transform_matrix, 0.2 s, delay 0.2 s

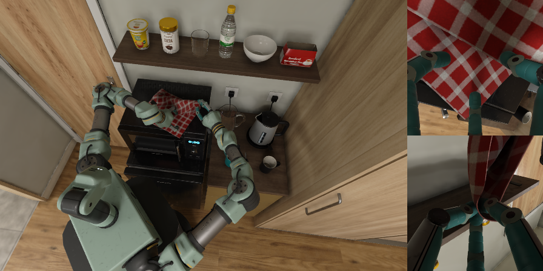R 577 254 403, 13 99 3, -81 9 57, 0, tips 0 -3 146, 8 4 149, -5 4 148. L 447 324 288, 50 21 -84, 78 32 54, 70, tips 0 43 147, 37 -21 146, -37 -21 146. Camera 174 -247 1173, 34 39 -86, 79 -62 3
right matrix: -0.565 -0.815 0.131 0.577 0.102 0.088 0.991 0.254 -0.819 0.573 0.033 0.403; gripper: 0.000; thumb: 0.000 -0.003 0.146; index: 0.008 0.004 0.149; middle: -0.005 0.004 0.148
left matrix: -0.385 0.778 0.497 0.447 0.923 0.320 0.214 0.324 0.008 0.541 -0.841 0.288; gripper: 0.070; thumb: 0.000 0.043 0.147; index: 0.037 -0.021 0.146; middle: -0.037 -0.021 0.146

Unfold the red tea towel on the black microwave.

right matrix: -0.565 -0.814 0.131 0.578 0.102 0.088 0.991 0.254 -0.819 0.574 0.033 0.403; gripper: 0.055; thumb: 0.000 0.027 0.122; index: -0.034 -0.020 0.105; middle: 0.034 -0.020 0.105
left matrix: -0.385 0.778 0.496 0.448 0.923 0.320 0.214 0.323 0.008 0.540 -0.841 0.285; gripper: 0.069
